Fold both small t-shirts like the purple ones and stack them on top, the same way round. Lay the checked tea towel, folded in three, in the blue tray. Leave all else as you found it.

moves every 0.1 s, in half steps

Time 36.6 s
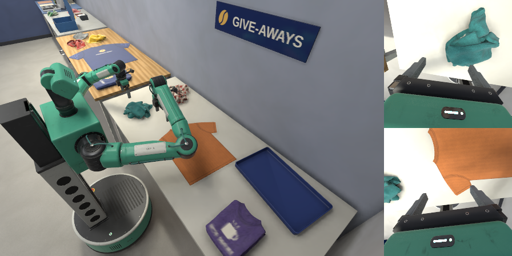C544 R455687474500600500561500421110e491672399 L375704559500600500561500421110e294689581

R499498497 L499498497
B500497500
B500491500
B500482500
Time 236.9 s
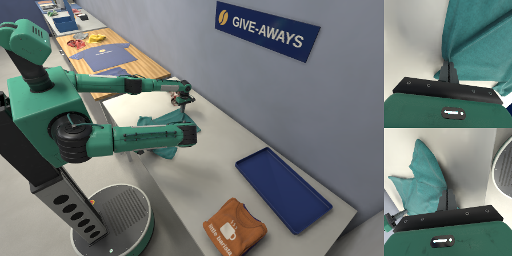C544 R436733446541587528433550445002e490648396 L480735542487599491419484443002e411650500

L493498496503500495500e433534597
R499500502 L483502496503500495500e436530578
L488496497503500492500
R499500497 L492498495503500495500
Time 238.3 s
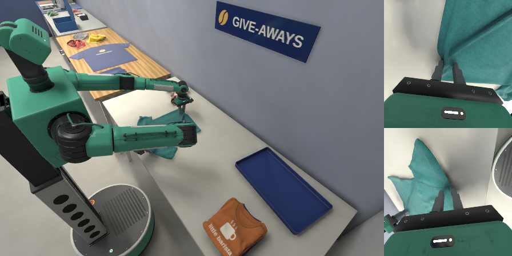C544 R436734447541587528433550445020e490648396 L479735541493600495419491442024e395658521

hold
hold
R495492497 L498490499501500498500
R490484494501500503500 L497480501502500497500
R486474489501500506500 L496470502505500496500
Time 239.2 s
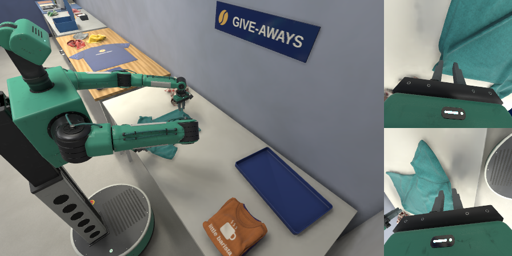C544 R433725443534590527435543437020e493641395 L479725539498600499424498435024e388656528

R500466474480470501500 L510466452502472497500
R504470472479468503500 L512470444502470497500
R509476475481468504500 L511474443504470498500e512494493
R510486478483468504500 L508484446501470498500
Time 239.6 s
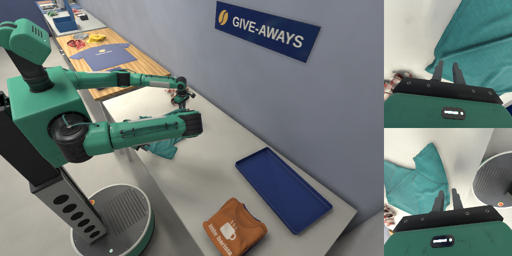C544 R434719437526594521452531418020e496628392 L482719528500600502440502420024e388655528

R507494481487466501500 L507492448501468498500
R506498483490464501500 L505496451500468500500
R508498484490464501500e509476470 L505496451498470499500e512504484
R508498484489464502500e511488460 L505498451498470499500e514508483
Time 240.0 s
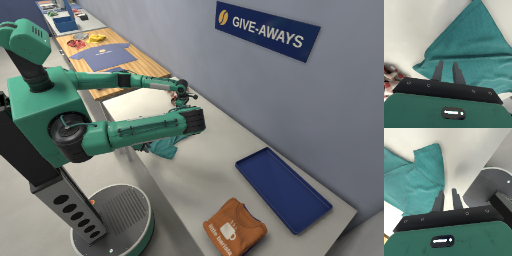C544 R436718434520596519475524406020e497621387 L483718517501600502460502408024e390656526

R506498483491464504500e512500451 L504500453500470500500
R508498484492464502500e511504453 L507500452500468500500
R507498485492464502500e508504458 L507498452501468498500
R507500485492464502500e507502459 L506502454500470500500
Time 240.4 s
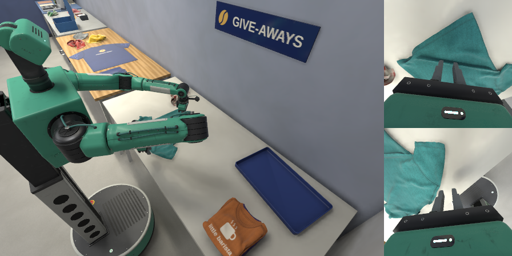C544 R438718430513598517502516401020e500622377 L485719507501600502483503401024e393658522

R507500485492464502500e506506457 L506502454498470499500
R510500485490464501500e505506458 L504502453498470499500e508500484
R510500485490464501500e504496472 L504500453500470500500e517514473
R509498487492464502500e502498471 L506500454500470500500e515520469
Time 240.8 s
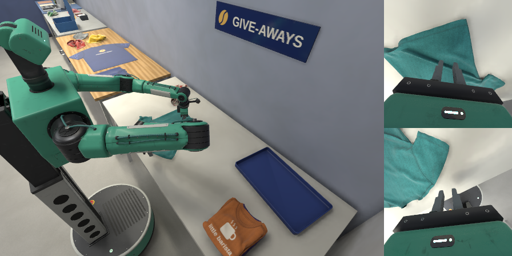C544 R440718427508599513529510405020e501622369 L487719497500600502506502400024e396660518

R509498489492464502500e503498473 L505502456501468498500e513514473
R509500487492464502500e502496478 L503500454501468498500
R509498487492464502500e500504474 L503500454498470499500
R510498485490464501500e501500479 L504500453498470499500
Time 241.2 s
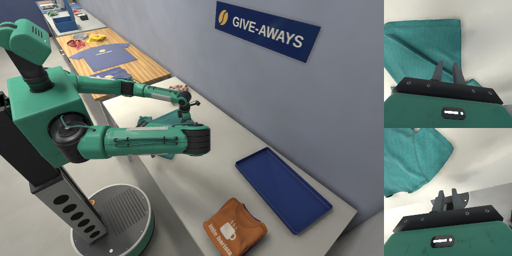C544 R443718424503600508553505416020e501622363 L488720487501600502530502404024e398663512

R510500485490464501500e502492489 L504500453500468500500
R509502487492464502500e500500486 L501502453500468500500
R508500488492466502500e501504484 L499502457499470497500
R506500490493470500500 L498502463499476497500
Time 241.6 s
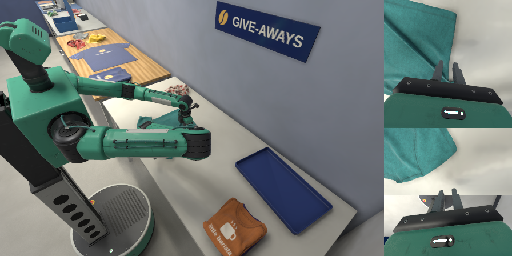C544 R445719421500600502574501433020e501622360 L489721477501600502551502414024e400665507

R505498492496478500500 L497500475500484500500
L497500486500490500500
hold
L497498501
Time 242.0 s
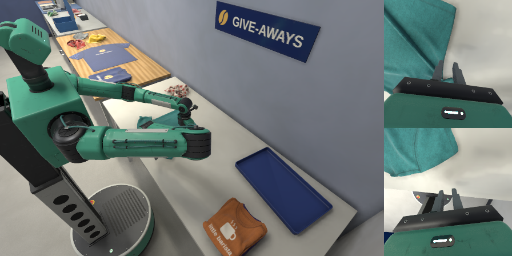C544 R446719420500600500580500440020e501621359 L489721473501600502558502419024e401666505

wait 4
L496498502
hold
hold
hold
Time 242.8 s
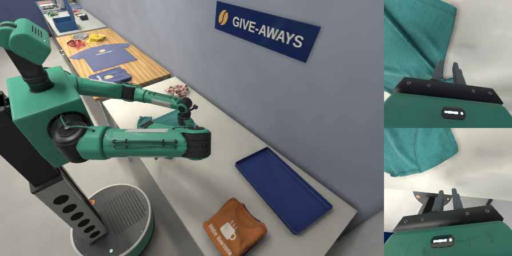C544 R446719420500600500580500440020e501621359 L489721474501600502558501419024e401667505

B503501500
B512503499
B524506497
B536510496
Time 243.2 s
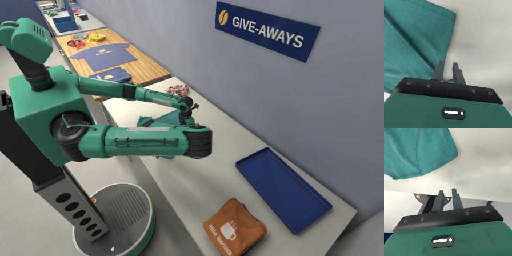C544 R449718423501600501580500440020e504621363 L492720477501600503558502418024e405666509

B543512496
B546512496
B544512496
B539511496
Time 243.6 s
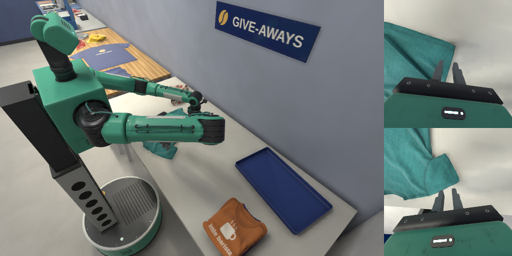C544 R462719439500600500579500439020e516621377 L506721492501600502557501418024e418666524

B528508497
B516504498
hold
hold
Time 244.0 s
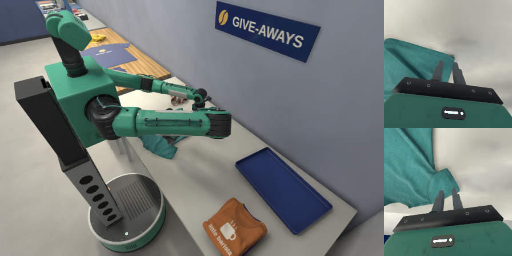C544 R467719445500600500579500438020e521621382 L511721497501600502556501417024e424667531

hold
hold
hold
hold
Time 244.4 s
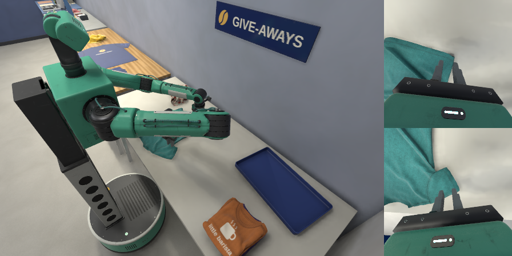C544 R467719444500600500579500438020e520621382 L511721497501600502556501417024e424667530

hold
hold
R497510498500496500514 L494508498500500500510
R498524496500492500500 L493520496
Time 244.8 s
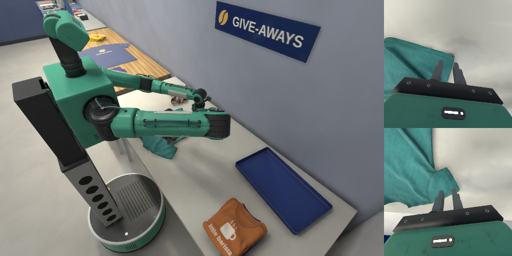C544 R467720444500600500579500439020e520621382 L511722497501600502556502417034e423667530

R496536491500486500500e498536492 L492530495498502499500
R498542489500482500500e496550483 L489536495
R499548487500482500500e497544486 L486538496499502502500
R498546489501482498500e495540492 L487538494
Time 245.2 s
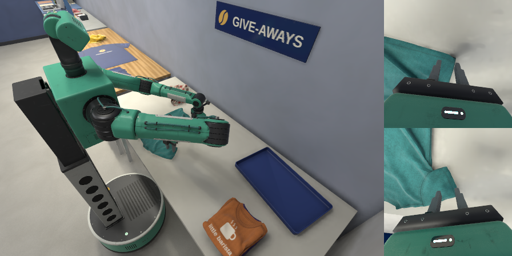C544 R467729442500600500586500449034e520630380 L509730496500600501555501417034e422671529

R498536492501484498500e495536490 L490530496
R497526493500488500500e496528488 L494520498498502499500
R496514495e496518491 L496508500
hold
